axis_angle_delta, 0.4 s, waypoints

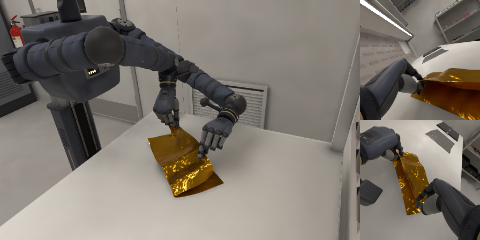R 444 11 908, 16 13 -98, 12 -99 -11, 0, tips 15 39 124, 16 54 124, 7 44 66, -10 43 58, -21 41 53. L 601 -105 904, -12 -65 -75, -8 76 -65, 0, tips 15 -38 125, 17 -52 126, 6 -45 63, -10 -42 56, -22 -42 51. Camera 884 -657 1381, -46 74 -49, 87 49 -8

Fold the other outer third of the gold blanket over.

right gripper: 0.4; thumb: 0.0 -0.7 0.1; index: -0.1 0.8 0.1; middle: 0.0 -0.1 0.8; ring: 0.0 -0.2 0.7; little: 0.0 -0.1 0.5
left thumb: 0.5 -3.8 -2.0; index: 0.8 3.7 -2.2; middle: 0.0 0.0 0.1; ring: 0.0 0.0 0.0; little: 0.0 0.0 0.0
